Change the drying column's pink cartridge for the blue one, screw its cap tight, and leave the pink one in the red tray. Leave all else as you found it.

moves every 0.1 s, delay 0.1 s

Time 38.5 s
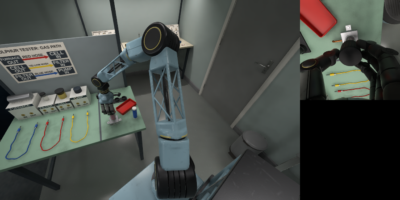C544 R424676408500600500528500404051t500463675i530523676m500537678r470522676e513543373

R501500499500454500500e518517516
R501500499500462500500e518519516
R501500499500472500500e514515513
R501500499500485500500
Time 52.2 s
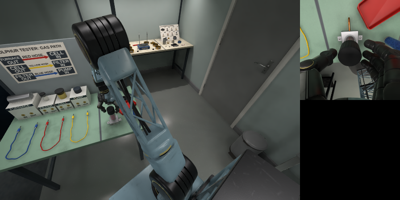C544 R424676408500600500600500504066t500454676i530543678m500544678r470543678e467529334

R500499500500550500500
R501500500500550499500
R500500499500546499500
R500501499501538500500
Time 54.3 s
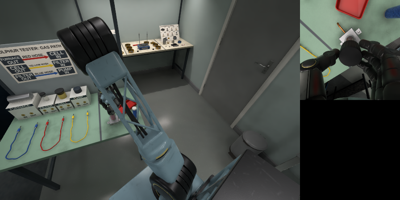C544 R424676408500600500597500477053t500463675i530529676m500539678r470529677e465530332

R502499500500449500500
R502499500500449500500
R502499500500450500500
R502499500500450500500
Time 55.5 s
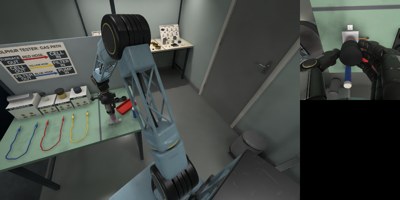C544 R424676408500600500458500591052t500464676i530528676m500539678r470527677e485529348

R499499501500450501500
R499499501500449501500
R499500501500449500500e519506517
R498500501500450500500
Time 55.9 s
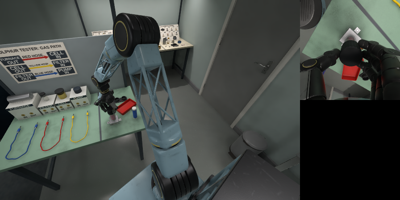C544 R424676408500600500407500537052t500464676i530528676m500539678r470527677e493531354

R498499500499450500500
R498499500499450500500
R498499499500450500500
R498499499500450500500
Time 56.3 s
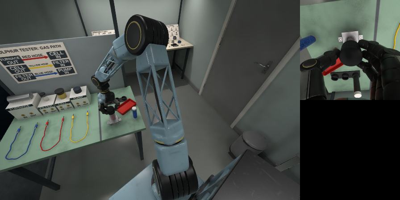C544 R424676409500600500406500465052t500464676i530528676m500539678r470527677e500534360

R498499498500450500500
R498499498500451500500m500487498e519511517
R499499498500452500500
R499499498499452500500
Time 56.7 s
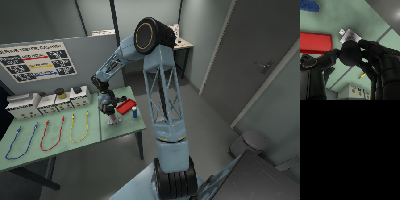C544 R424676409500600500454500411052t500463676i530528676m500539678r470527677e508538367

R500499498500452500500
R500499498500452500500
R500499498500452500500
R500499498500452500500
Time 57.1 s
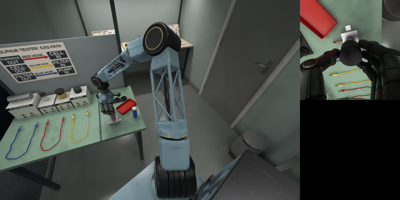C544 R424675409500600500523500403052t500463676i530528676m500539678r470527677e515544374

R501499498500455500500e518517515
R501499499500463500500t500515496i500498500m500485497r500498499
R501499499499474500500
R501496498499487500500r500498500
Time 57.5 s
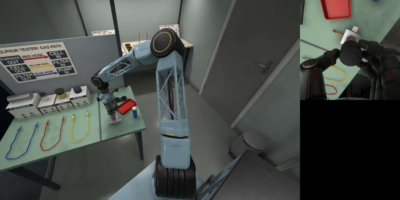C544 R424675408500600500574500433052t500464676i530527676m500539679r470527676e521549379

R501495499
hold
hold
hold
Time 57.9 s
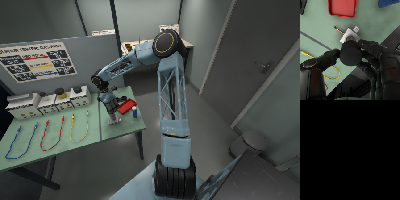C544 R424673408499600500578500438052t500464676i530526676m500539679r470526677e522549379

R501492499500501500500
R501484499500503500500
R502477499500508499500
R502475498500512499500t500514497m500483497
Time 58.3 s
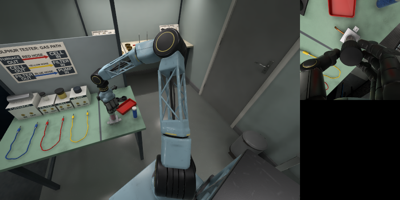C544 R424669408499600500576500435052t500465675i530526676m500540679r470526677e522546376

R506477495500516500500
R513483491500518500500
R521490488500519500500
R526495484499518500500
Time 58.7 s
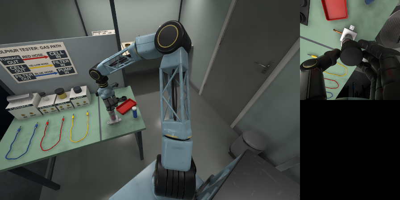C544 R428661406500600500558500419052t500465676i530527676m500540679r470526677e525537367

R530498481499518500500
R532502480500518500500e514480476
R529508483500519499500e510485480
R524515486499519500500e504490486
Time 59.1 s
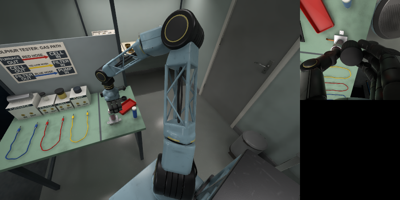C544 R441661398500600501534501406052t500465676i530527676m500540679r470526677e530529357

R516524490499518500500e496497495
R510531494500518500500
R505537497500518499500
R502540499500518499500
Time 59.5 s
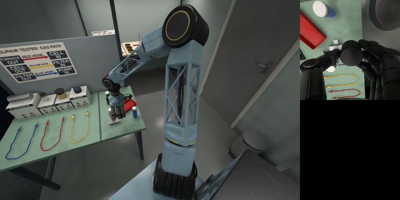C544 R447672394500600500507500400052t500465676i530527676m500540679r470526677e526529357

R501542499500518500500
R501541499500518500500
R501540499500518500500
R501538499500516500500
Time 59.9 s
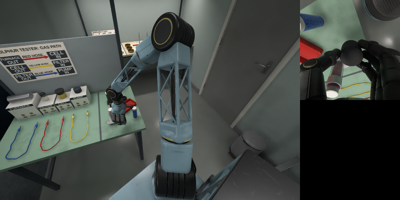C544 R447690394500600500479500402052t500465676i530527676m500540679r470526677e517535365

R501533499501511500500
R501526499501506500500
R500518500t500512497m500482496r500498499
R500512500
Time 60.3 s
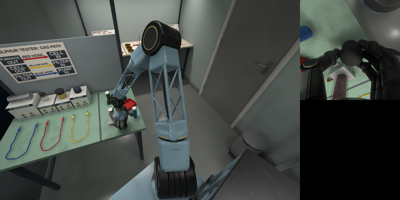C544 R448704394500600500465500406052t500465676i530527676m500540679r470526677e510540370

R500506500
hold
hold
R500501500500501500500t500510498m500487497
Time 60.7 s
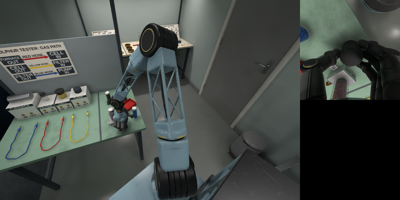C544 R448706394500600500465500406052t500465676i530527676m500540679r470526676e509541371

R499501500500502500500t500503499m500495499r500499500
R499500501500503500500t500499500i500501500m500500501r500501500
R499500501500503500500m500501500
R499500500500503500500i500502500r500502500
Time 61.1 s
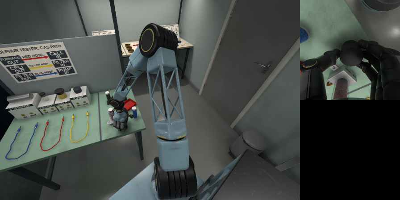C544 R447706394500600500462500407055t500463676i530527676m500541679r470526676e509541371

R499499500t500499500i500502500m500501500
R499492500501501500500t500497500i500504500m500503500r500504500
R500483500t500492500i500510501m500506500r500511501
R500471499t500490500i500514501m500508499r500515501
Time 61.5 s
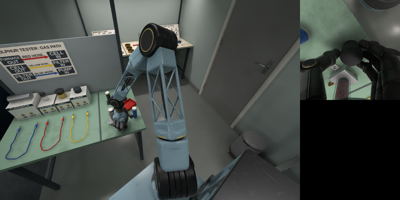C544 R447704394500600500460500408059t500462676i530530677m500544679r470529676e509539368

R500462499t500491500i500514501m500507499r500515501e521482483
R499454500m500503500e523479479
R499450502499499500500
R493453506499498500500m500498500
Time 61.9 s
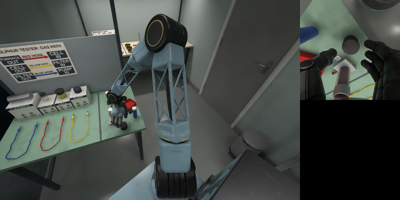C544 R447687394500600501460501408075t500452676i530545678m500551678r470545678e518530359

R486459510499498500500i500501500m500497499
R476469516499498500500m500497499
R467478520500497500500m500497500
R463489523
